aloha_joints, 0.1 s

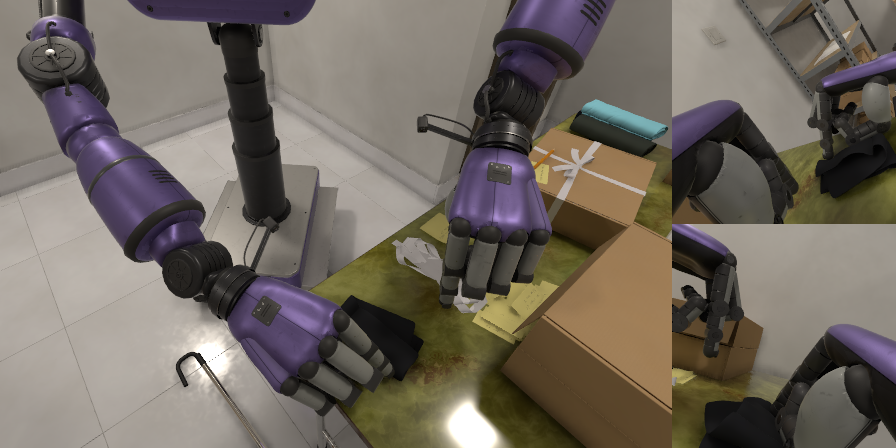R joints 72 -15 -103 34 -135 -18 -123, 878 434 779, 12 75 -66, 58 48 66, 0, tips 37 77 140, 30 85 218, 10 76 130, -18 70 116, -38 68 105. L joints -37 123 2 116 -33 -28 145, 777 542 849, 40 -9 -91, -89 19 -41, 0, tips 37 -77 140, 30 -84 218, 11 -76 130, -17 -70 115, -39 -68 104. Torso joints 398. Camera 1140 381 1355, -71 -5 -71, -9 100 1
[-0.654, 2.138, 0.036, 2.026, -0.571, -0.485, 2.529, 0.00, 0.037, -0.077, 0.140, 0.030, -0.084, 0.218, 0.011, -0.076, 0.130, -0.017, -0.070, 0.115, -0.039, -0.068, 0.104, 1.258, -0.263, -1.791, 0.585, -2.356, -0.310, -2.150, 0.00, 0.037, 0.077, 0.140, 0.030, 0.085, 0.218, 0.010, 0.076, 0.130, -0.018, 0.070, 0.116, -0.038, 0.068, 0.105, 0.398]

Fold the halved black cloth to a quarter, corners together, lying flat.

[-0.654, 2.139, 0.036, 2.027, -0.571, -0.486, 2.529, 0.00, 0.037, -0.077, 0.141, 0.030, -0.083, 0.217, 0.011, -0.076, 0.130, -0.017, -0.070, 0.115, -0.038, -0.068, 0.105, 1.265, -0.245, -1.771, 0.624, -2.352, -0.285, -2.169, 0.00, 0.037, 0.077, 0.141, 0.030, 0.083, 0.217, 0.010, 0.076, 0.130, -0.018, 0.070, 0.116, -0.038, 0.068, 0.105, 0.398]
